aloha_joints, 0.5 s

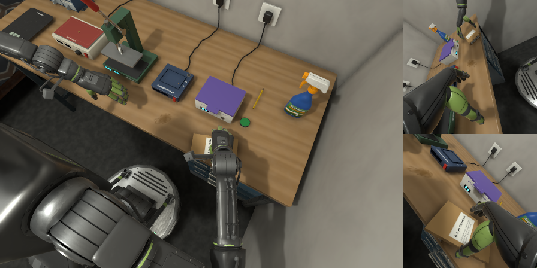R joints -15 61 -1 122 55 -51 8, 383 -303 819, 3 8 -100, 92 38 6, 96, tips 15 -12 123, 21 106 124, 4 106 125, -13 107 122, -28 103 103. L joints 97 62 -120 133 -113 34 -173, 339 135 880, 6 2 -100, -34 94 0, 96, tips 15 12 123, 21 -106 124, 4 -107 125, -13 -107 122, -28 -104 102. Torso joints 410. Camera 143 -374 1545, 33 18 -93, 48 -88 0
[1.698, 1.078, -2.098, 2.323, -1.967, 0.589, -3.022, 1.00, 0.015, 0.012, 0.123, 0.021, -0.106, 0.124, 0.004, -0.107, 0.125, -0.013, -0.107, 0.122, -0.028, -0.104, 0.102, -0.257, 1.056, -0.022, 2.133, 0.967, -0.891, 0.134, 1.00, 0.015, -0.012, 0.123, 0.021, 0.106, 0.124, 0.004, 0.106, 0.125, -0.013, 0.107, 0.122, -0.028, 0.103, 0.103, 0.410]

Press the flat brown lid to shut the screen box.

[1.698, 1.078, -2.098, 2.322, -1.967, 0.589, -3.023, 1.00, 0.015, 0.012, 0.123, 0.021, -0.106, 0.124, 0.004, -0.107, 0.126, -0.013, -0.107, 0.122, -0.028, -0.104, 0.102, -0.549, 1.138, 0.239, 2.290, 0.957, -0.972, 0.200, 1.00, 0.015, -0.012, 0.123, 0.021, 0.106, 0.124, 0.004, 0.106, 0.125, -0.013, 0.107, 0.122, -0.028, 0.104, 0.102, 0.410]
